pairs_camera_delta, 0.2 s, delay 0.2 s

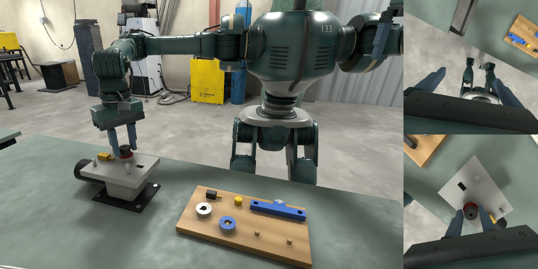R -199 35 574, 0 90 44, -73 31 -62, 35. L 451 -178 489, 0 90 44, -100 -4 9, 110. Base. Camera 420, 0 -90 -44

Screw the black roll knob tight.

R: position x=+0 y=-1 z=+0 rotation rx=-0.1 ry=-38.4 rz=-19.0 | L: position x=+0 y=+0 z=+0 | base forward=+0 left=+0 turn_left=+0.0
